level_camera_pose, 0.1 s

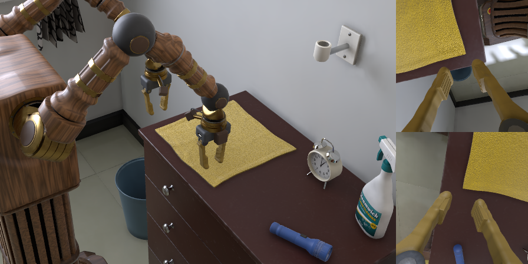R 68 980 1126, 1 100 -2, 83 1 55, 32. L -101 987 1382, 0 100 0, -83 0 -56, 32. Camera 1943, 2 62 79, 100 -3 0
R517745532501600498583501555032 L475747596500600500417500444032

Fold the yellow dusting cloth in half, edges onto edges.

R519749532505600502582495557032 L475750595505600503418506443032
